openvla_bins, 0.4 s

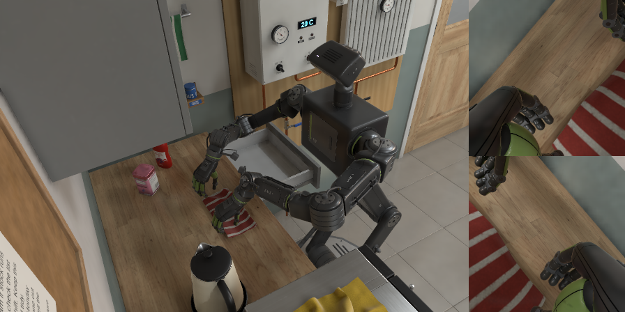R -101 141 1485, 10 77 63, -70 51 -51, 36, tips 15 21 124, 21 72 125, 4 72 125, -13 73 122, -28 75 110. L -23 249 1338, 12 78 61, 98 -19 5, 36, tips 15 -21 125, 21 -72 125, 4 -72 126, -13 -73 122, -27 -75 110. Base. Camera 2002, -9 -78 -62

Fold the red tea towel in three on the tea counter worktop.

124 153 141 136 135 125 97 128 128 128 128 128 128 128 128 128 128 128 128 128 128 128 123 151 145 131 132 124 96 128 128 128 128 128 128 128 128 128 128 128 128 128 128 128 128 128 128
